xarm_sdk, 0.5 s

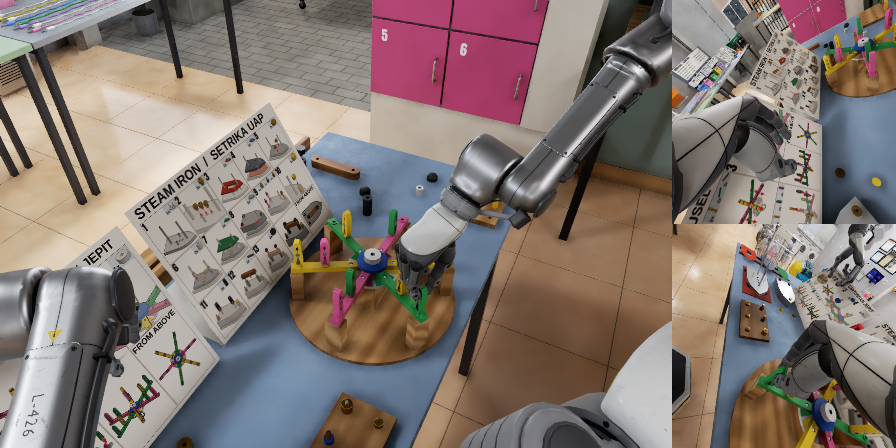R 452 79 147, 0 4 -100, -5 100 4, 0, tips 17 39 133, 17 61 135, 7 48 67, -11 46 60. L 483 533 244, 0 0 -100, -92 40 0, 32, tips 15 -27 134, 25 -75 135, 7 -75 135, -11 -44 71. Base. Camera -8 464 804, 68 -34 -66, -46 -89 -2
right.set_servo_cartesian([451.9, 79.4, 146.8, 178.0, 0.2, -177.2])
right.set_gripper_position(0)
right.move_thumb(16.8, 39.2, 133.3)
right.move_index(17.4, 60.6, 135.0)
right.move_middle(6.7, 48.3, 67.3)
right.move_ring(-10.7, 46.5, 60.4)
left.set_servo_cartesian([482.7, 532.5, 244.2, -179.8, 0.0, -113.6])
left.set_gripper_position(264)
left.move_thumb(14.6, -26.5, 134.2)
left.move_index(25.3, -74.8, 135.1)
left.move_middle(6.7, -75.2, 135.4)
left.move_ring(-10.8, -43.6, 71.4)
base.move(0.0, 0.0, 0.0)

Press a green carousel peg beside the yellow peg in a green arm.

right.set_servo_cartesian([452.2, 78.7, 151.1, 178.2, 0.0, -177.2])
right.move_thumb(19.8, 65.2, 122.3)
right.move_index(22.7, 34.4, 122.1)
right.move_middle(6.6, 48.1, 68.2)
right.move_ring(-10.6, 46.6, 60.4)
left.set_servo_cartesian([483.7, 532.5, 243.9, -179.8, 0.1, -113.6])
left.set_gripper_position(263)
left.move_thumb(14.4, -25.8, 134.2)
left.move_index(25.3, -74.0, 135.1)
left.move_middle(6.7, -75.6, 135.4)
left.move_ring(-10.8, -43.6, 71.5)
base.move(-0.1, 0.2, 0.0)
